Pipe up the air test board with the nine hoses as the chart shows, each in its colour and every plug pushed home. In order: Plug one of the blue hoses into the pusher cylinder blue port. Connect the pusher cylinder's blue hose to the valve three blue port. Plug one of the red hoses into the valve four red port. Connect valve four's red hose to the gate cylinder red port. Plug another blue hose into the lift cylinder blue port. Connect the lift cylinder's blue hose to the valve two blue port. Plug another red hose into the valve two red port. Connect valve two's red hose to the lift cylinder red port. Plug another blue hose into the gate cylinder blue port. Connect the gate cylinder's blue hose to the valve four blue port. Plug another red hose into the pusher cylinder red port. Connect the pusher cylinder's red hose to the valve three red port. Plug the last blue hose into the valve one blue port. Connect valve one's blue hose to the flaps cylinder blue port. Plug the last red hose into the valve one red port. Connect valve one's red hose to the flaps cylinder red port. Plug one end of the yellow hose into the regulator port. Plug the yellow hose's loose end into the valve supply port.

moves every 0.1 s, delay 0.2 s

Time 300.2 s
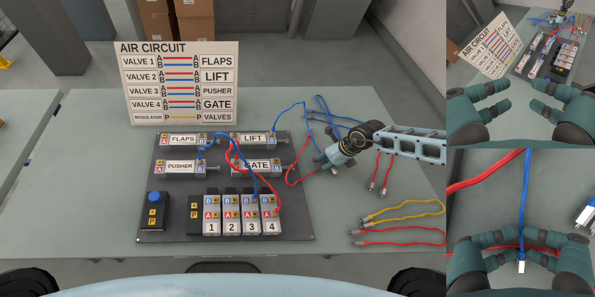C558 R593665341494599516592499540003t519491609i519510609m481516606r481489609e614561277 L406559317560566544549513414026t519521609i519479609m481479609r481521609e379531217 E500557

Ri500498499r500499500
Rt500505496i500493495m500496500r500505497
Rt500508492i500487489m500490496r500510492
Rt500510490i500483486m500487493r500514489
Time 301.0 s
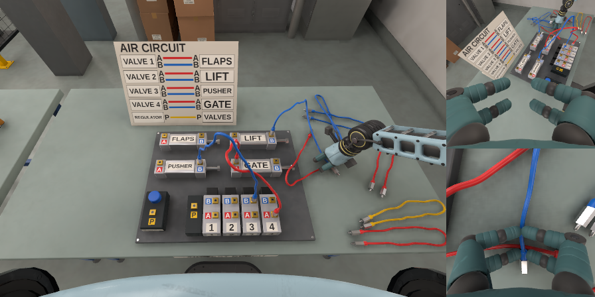C558 R593665341494599516591500540000t519494610i519508610m481515605r481494608e614561277 L406559317560566544549513414026t519521609i519479609m481479609r481521609e378531217 E500557

hold
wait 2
Re501506496
Re502509494
Re503514491
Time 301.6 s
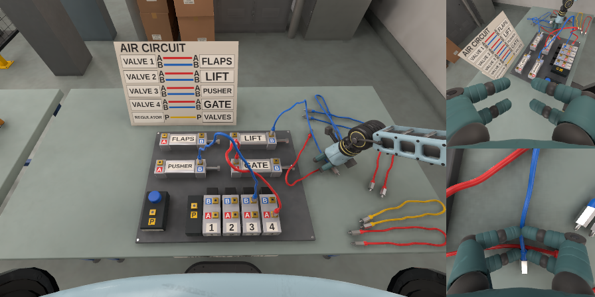C558 R593665341494599516591500540000t519494610i519508610m481515605r481494608e614561277 L406559317560566544549513414026t519521609i519479609m481479609r481521609e379531216 E500557

R500501499e503514490
R501498499e503509492
R501492499501500501500e504502493
R501483499504500502500
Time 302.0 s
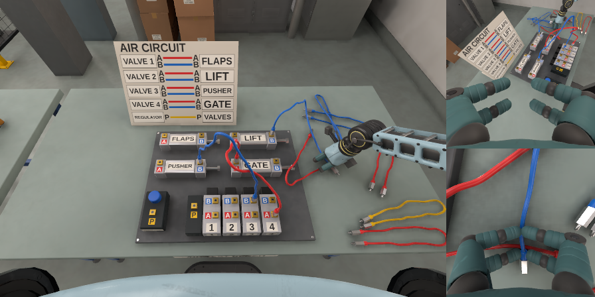C558 R593665341493599515591500540000t519494610i519508610m481515605r481494608e615565274 L406559317560566544549513414026t519521609i519479609m481479609r481521609e379531216 E500557

R501473498509500505500
R501460495518500509500
R500448492526499513500
R498439489532499514500
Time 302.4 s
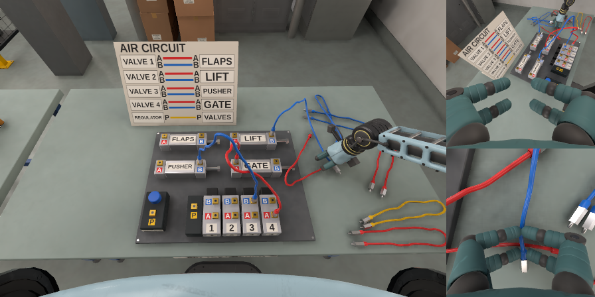C558 R593661340491598519591500540000t519494610i519508610m481515606r481494609e618564269 L406559317560566544549513414026t519521609i519479609m481479609r481521609e379530216 E500557

R495437486534499515500
R492436484534499515500
R489438483533499515500
R486441484532498515500
